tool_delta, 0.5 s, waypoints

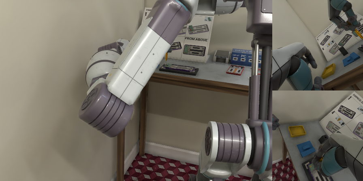R 167 320 1385, 3 98 -18, -26 18 95, 0, tips 23 57 150, 33 65 153, 8 60 152. L -46 375 1365, 4 73 68, -15 68 -72, 15, tips 24 -33 133, 26 -83 135, 8 -54 93. Base. Camera 1254, 1 37 93, 100 -3 0

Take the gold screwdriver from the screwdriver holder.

R502501500499505532500t501508496i499495498m499497498 L500500500500500500501t500500500i500500500m500500500
